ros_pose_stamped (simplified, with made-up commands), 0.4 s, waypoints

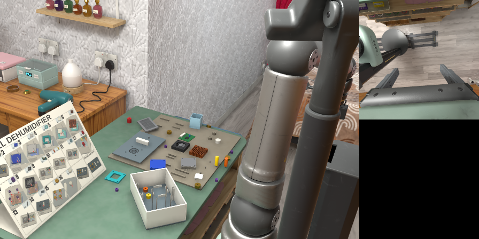R -45 -376 330, 0 0 -100, 0 -100 0, 110. Base. Camera -114 744 921, 39 -79 -47, -88 -46 5
pose: {position: {x: -0.0448, y: -0.3764, z: 0.3301}, orientation: {x: -1.000, y: 0.000, z: 0.000, w: 0.001}}
gripper: {position: 0.1100}
base: {forward: 0.0000, left: 0.0000, turn_left: 0.000}

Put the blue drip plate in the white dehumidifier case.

pose: {position: {x: 0.0285, y: -0.3754, z: 0.3301}, orientation: {x: -0.999, y: -0.034, z: 0.000, w: 0.000}}
gripper: {position: 0.0760}
base: {forward: 0.0000, left: -0.0005, turn_left: 0.000}
